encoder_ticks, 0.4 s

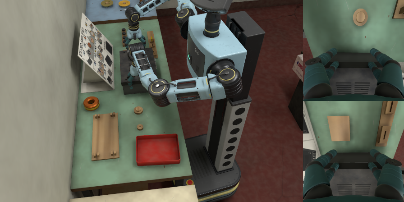R joints 63 111 -81 121 89 -71 -160, 296 -486 924, 0 -1 -100, -99 17 0, 76, tips 18 -46 131, 19 46 131, -19 46 131, -19 -46 131. L joints 73 -15 -86 75 72 -94 -100, 351 -167 924, 0 1 -100, 99 -16 0, 76, tips 19 46 131, 19 -46 131, -19 -46 131, -19 46 131. Torso joints 720. Base. Camera 561 986 2030, -16 -67 -73, -96 27 -4
2764,3316,1126,3420,3064,1239,225,76,18,-46,131,19,46,131,-19,46,131,-19,-46,131,2881,1879,1067,2906,2867,978,907,76,19,46,131,19,-46,131,-19,-46,131,-19,46,131,720,0,0,2048

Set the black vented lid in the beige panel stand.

2775,3234,1203,3489,3063,1155,373,76,18,-46,131,19,46,131,-19,46,131,-19,-46,132,2900,2013,1110,3038,2893,942,893,75,19,46,130,19,-46,131,-19,-46,131,-19,46,132,720,0,0,2048
